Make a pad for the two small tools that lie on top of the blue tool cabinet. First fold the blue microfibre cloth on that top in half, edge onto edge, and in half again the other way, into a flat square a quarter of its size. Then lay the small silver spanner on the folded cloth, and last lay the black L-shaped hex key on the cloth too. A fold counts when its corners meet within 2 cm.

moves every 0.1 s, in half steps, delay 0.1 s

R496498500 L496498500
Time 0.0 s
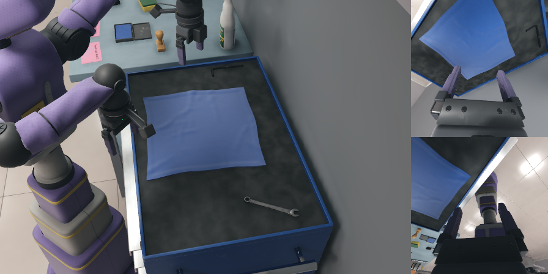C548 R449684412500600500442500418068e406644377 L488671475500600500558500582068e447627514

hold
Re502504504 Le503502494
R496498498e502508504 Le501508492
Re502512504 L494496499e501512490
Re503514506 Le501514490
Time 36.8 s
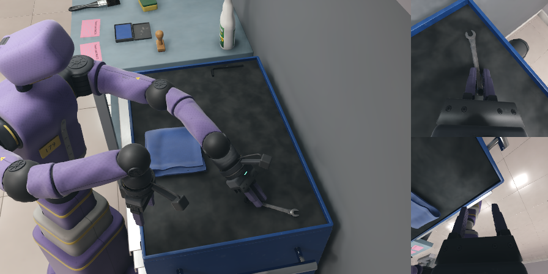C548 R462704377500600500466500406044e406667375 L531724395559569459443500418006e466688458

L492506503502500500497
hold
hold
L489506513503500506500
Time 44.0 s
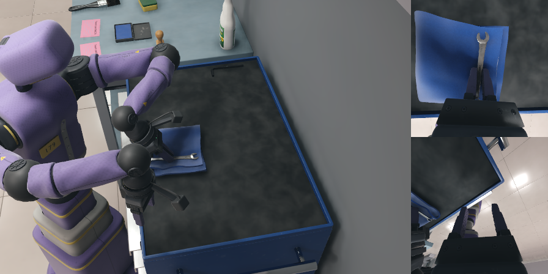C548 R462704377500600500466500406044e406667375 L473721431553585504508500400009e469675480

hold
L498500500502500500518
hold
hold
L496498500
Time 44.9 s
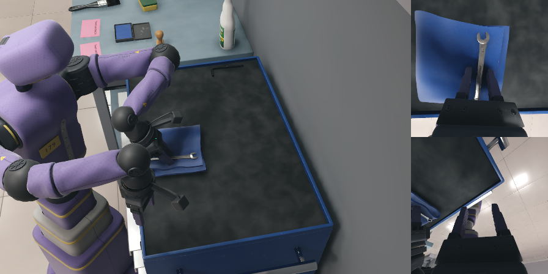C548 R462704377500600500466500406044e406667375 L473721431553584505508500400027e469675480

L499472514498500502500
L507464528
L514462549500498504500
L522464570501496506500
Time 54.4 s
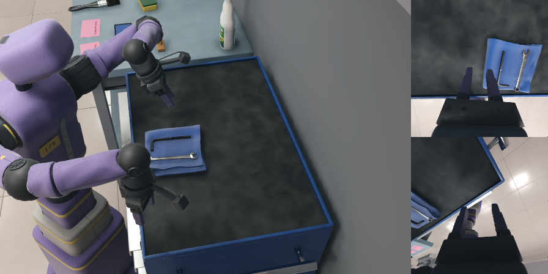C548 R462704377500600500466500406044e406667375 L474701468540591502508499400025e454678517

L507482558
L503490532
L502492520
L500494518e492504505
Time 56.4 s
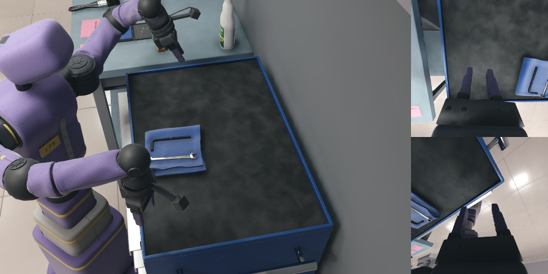C548 R462704377500600500466500406044e406668375 L480693504540591503508500400025e428681535

hold
hold
hold
hold
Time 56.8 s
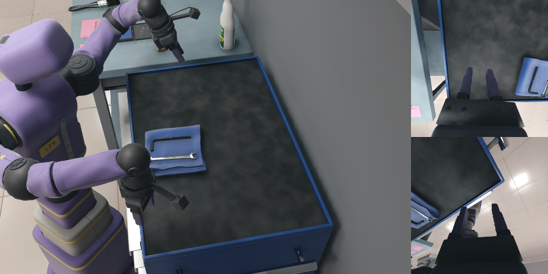C548 R462704377500600500466500406044e406667375 L480693504540591503508500400025e428681535

hold
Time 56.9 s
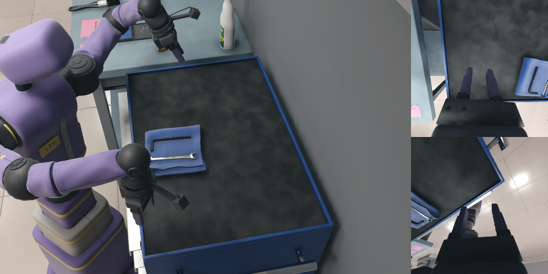C548 R462704377500600500466500406044e406667375 L480693504540591503508500400025e428681535

L496498500
done
